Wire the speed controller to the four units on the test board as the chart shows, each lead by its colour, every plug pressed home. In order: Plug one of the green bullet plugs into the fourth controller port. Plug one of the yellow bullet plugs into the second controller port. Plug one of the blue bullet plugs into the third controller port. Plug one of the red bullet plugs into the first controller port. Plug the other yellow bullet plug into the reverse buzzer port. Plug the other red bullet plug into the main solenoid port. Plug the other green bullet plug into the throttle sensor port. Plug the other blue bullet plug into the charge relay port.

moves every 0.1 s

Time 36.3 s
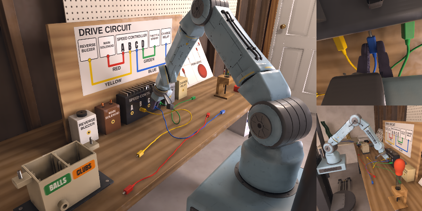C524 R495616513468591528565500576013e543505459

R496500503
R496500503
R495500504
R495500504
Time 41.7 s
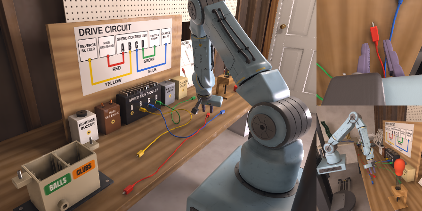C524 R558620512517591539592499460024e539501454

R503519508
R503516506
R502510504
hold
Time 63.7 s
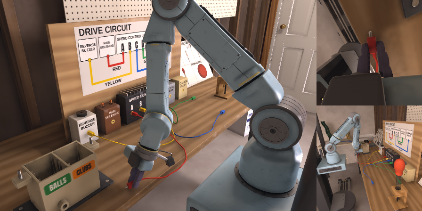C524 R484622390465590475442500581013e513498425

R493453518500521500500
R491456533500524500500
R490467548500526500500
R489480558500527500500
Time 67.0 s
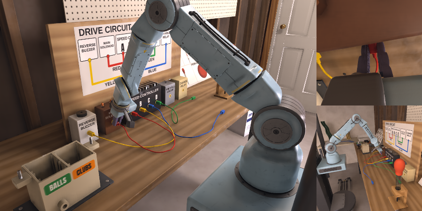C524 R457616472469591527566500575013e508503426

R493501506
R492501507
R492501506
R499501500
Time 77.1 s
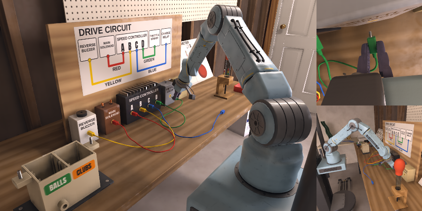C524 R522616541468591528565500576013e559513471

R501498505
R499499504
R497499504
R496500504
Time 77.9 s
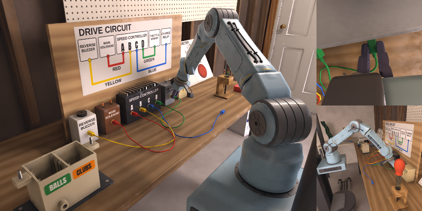C524 R521615545468591527565500576013e556516472

R495500504
R494500505
R493500506
R493500507
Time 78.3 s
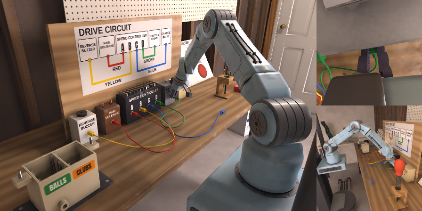C524 R519615546468591527566500575013e555517473

R493500506
R500501501500500500500
R500500500501500500500
hold
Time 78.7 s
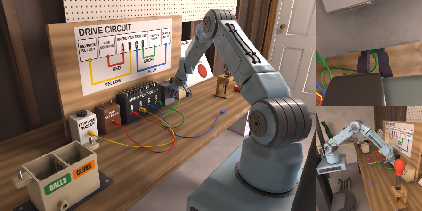C524 R519615546468591527566500576013e555517472

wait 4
R500500499
hold
hold
R500500499500499501515
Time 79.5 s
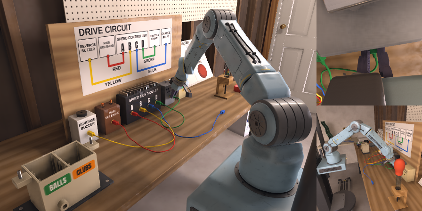C524 R519615546468591528565500576013e555517472

R500500499500499501511
R501500500500500500500
hold
hold
hold
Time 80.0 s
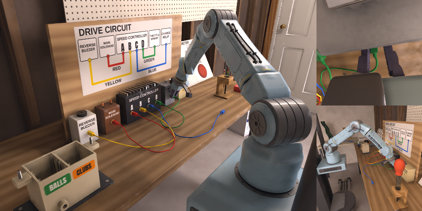C524 R519615546468591528565500576024e556517473

R502494497
R505486494500502500500
R509477490500509500500
R513473487500517500500
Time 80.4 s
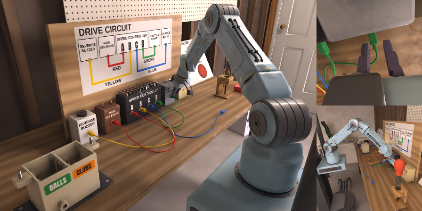C524 R522610544469591529570500572024e556511469

R521477484500522500500
R529487483500524500500
R533496484500525500500
R534502484500525500500
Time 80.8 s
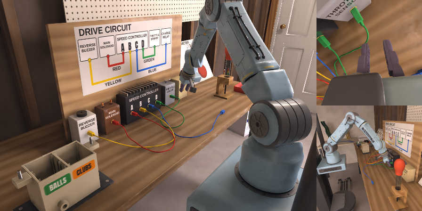C524 R533603537481590539590500543024e553500459

R535504484500525499500
R535504484500525499500
R534504483500525500500
R536505483499525500500
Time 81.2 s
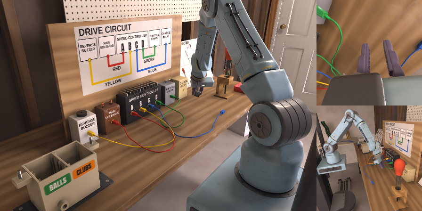C524 R548605529497590543600500506024e550496455

R536505484499525500500
R536505485500525499500
R537507485500525499500
R536510487500525500500
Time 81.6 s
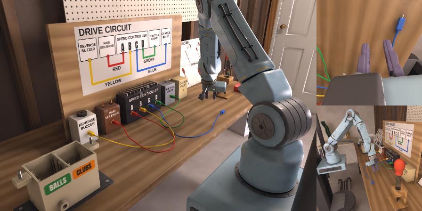C524 R564607522513590541595500469024e544497453

R533516491500524500500
R528520496500521500500
R518519500499513499500
R510515503499507499500
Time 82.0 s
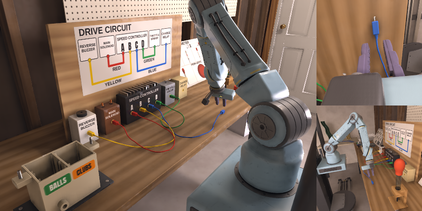C524 R576614520524591535582500442024e540504457

R504509502
hold
hold
hold
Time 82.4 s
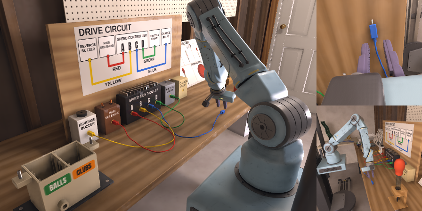C524 R577617521526591534580499440024e539506459

R501503502500501500500
R502507503
R503512505500502500500
R505515506500503500500
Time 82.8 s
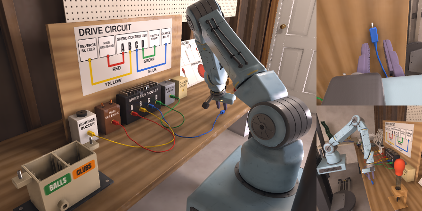C524 R578619522526591533579500439024e539509461

R505516506500503500500
R504515506
R503511504
R502506503
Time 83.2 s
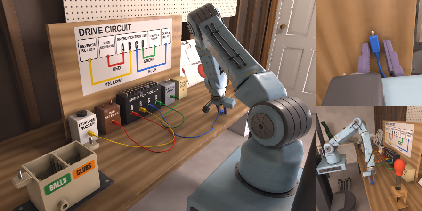C524 R580626524527591532577499437024e541514466

R501502501
hold
hold
R500500500500500500476
hold
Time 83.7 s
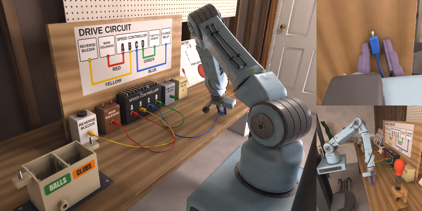C524 R580626525527591533577500437021e541515466

hold
hold
hold
hold
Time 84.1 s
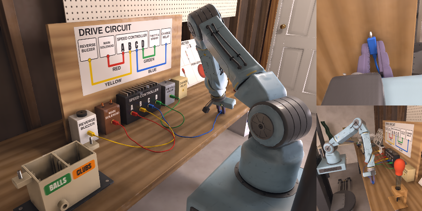C524 R580626525527591533577500437013e541515466

hold
hold
R500491500500497500500
R500482501500494500500
R499474502500487500500
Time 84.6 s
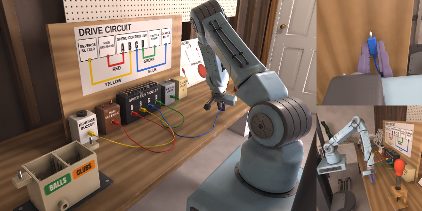C524 R580622525526591534580500440013e543511464

R496471505500480500500
R492471511500476501500
R485475518500474501500
R479484523500474500500
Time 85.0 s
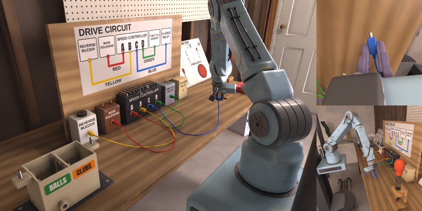C524 R575610531510591541597500476013e556500460

R476492524500474500500
R475498525500474500500
R476500526501474501500e519510512
R476502525501475501500e517513513
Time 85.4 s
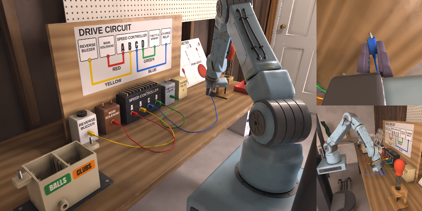C524 R566609540496591542599500510013e564502464

R475502524500475500500e516515514
R474503524500475500500e514518516
R473504526500474501500e512522518
R474506526500474501500
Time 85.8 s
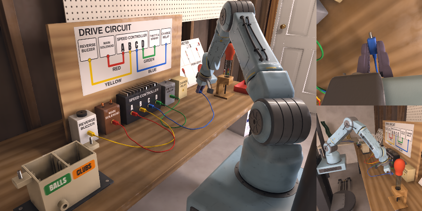C524 R553610553478591536586500552013e569510471

R477508523500475500500
R478511521500478500500
R479513519500483501500
R483512514500490501500
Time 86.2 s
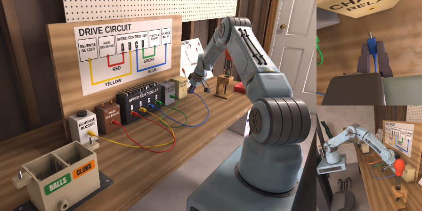C524 R544615562468591528566500575013e571523479

R489508509
R495504505501499500500
hold
R500500500
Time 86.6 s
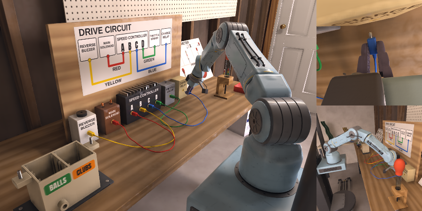C524 R542617563468590528565500576013e570528480

hold
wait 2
R500500501
R501499503
R502499505
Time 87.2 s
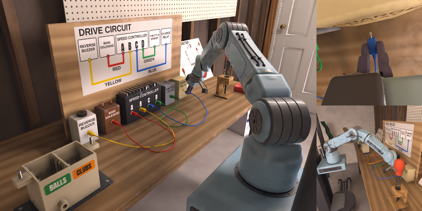C524 R542616564468590528565500576013e570528480

R502499506
R501499506
R499499505
R497500504
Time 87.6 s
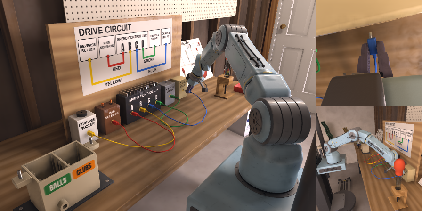C524 R542616566468590528565500576013e570530481

R496500504
R496500503
R496499503
R495500504
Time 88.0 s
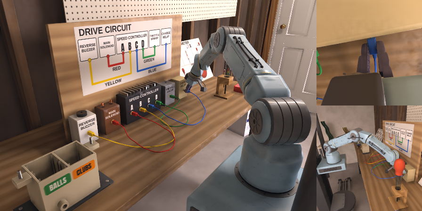C524 R540616568468590528565500576013e568532482

R495500504
R495500505
R494500505
R493500506
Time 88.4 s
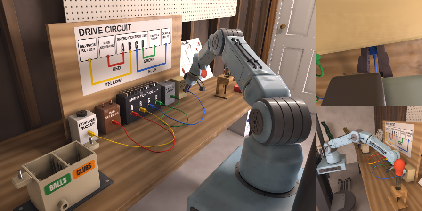C524 R539616569468591527565500576013e567534482

R492500507
R493500507
R500500501
hold
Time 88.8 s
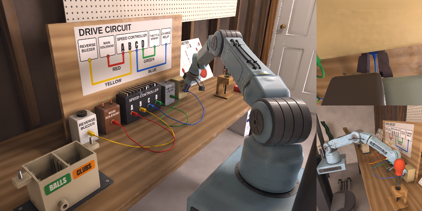C524 R539616569468591527565500576013e567534482

R500500500500500500500
hold
hold
hold
R500501500501500500500
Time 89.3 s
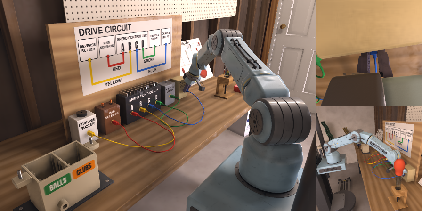C524 R539616569468591527565500576013e567534482

R501501500
hold
hold
R501501499499500500514
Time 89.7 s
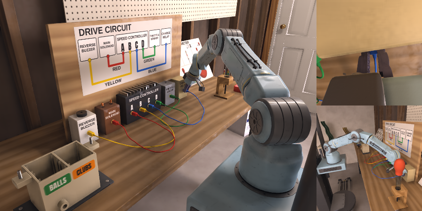C524 R539616569468590528565500576013e567534482

R501501499499500500511
R501501500500500500500
hold
hold
hold
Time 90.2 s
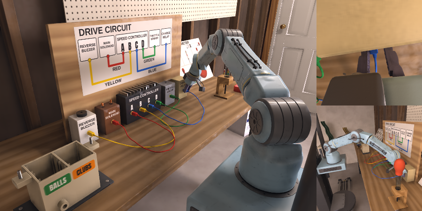C524 R539616569468591528565500576024e567534482

R502494498
R504487495
R507475489
R511466483500500500510
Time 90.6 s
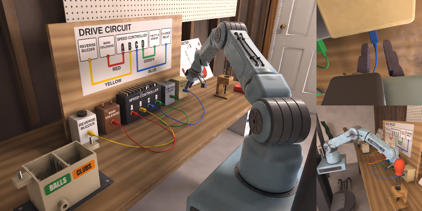C524 R541608566468591528565500576024e569527480

R519460479
R526459478500500500522
R530460477
R533462476499500500512
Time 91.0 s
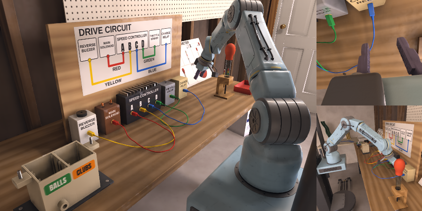C524 R551593557468590529565499576046e576509471

R531467477
R526472480499500500507
R518479486
R512487491
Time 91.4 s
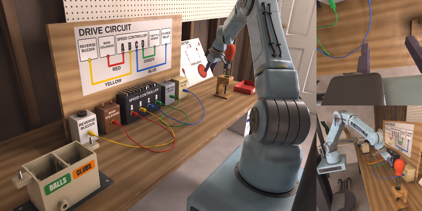C524 R562580549468591528566500575060e582497461

R505495496
R502498499
hold
hold
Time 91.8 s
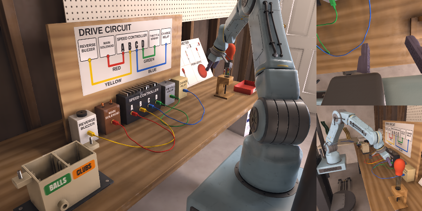C524 R564579547468591528565500576060e583496460

hold
hold
hold
hold
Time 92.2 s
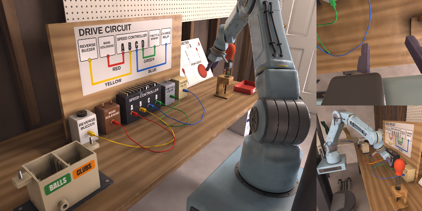C524 R564579548468591528565500576060e583496460

hold
hold
hold
hold
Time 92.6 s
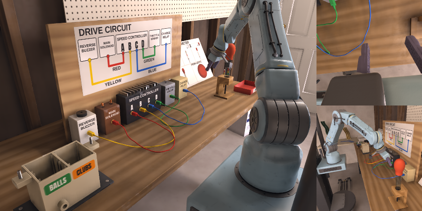C524 R564579548468591528565500576060e583496460

done
